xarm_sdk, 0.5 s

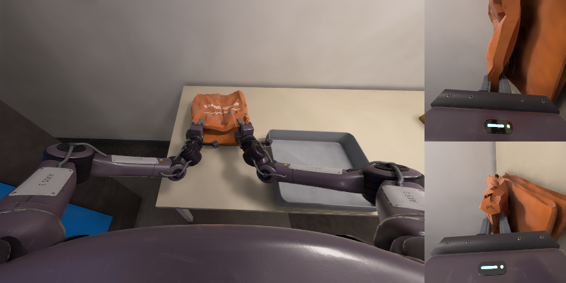R 611 -130 112, 97 13 -21, -21 -3 -98, 15. L 613 51 111, 97 -14 -22, -21 3 -98, 14. Base. Head 0 55. Camera 128 -1 655, 57 0 -82, 0 -100 0
right.set_servo_cartesian([611.4, -130.0, 111.6, -102.4, -0.1, -82.0])
right.set_gripper_position(119)
left.set_servo_cartesian([612.7, 51.3, 111.0, -102.5, 0.0, -98.3])
left.set_gripper_position(106)
base.move(0.0, 0.0, 0.0)
head.move(0.0, 55.0)

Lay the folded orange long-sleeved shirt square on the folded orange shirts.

right.set_servo_cartesian([600.9, -129.0, 101.4, -101.9, -0.2, -82.0])
right.set_gripper_position(66)
left.set_servo_cartesian([602.6, 50.7, 100.6, -101.7, 0.1, -98.3])
left.set_gripper_position(58)
base.move(0.0, 0.1, 0.0)
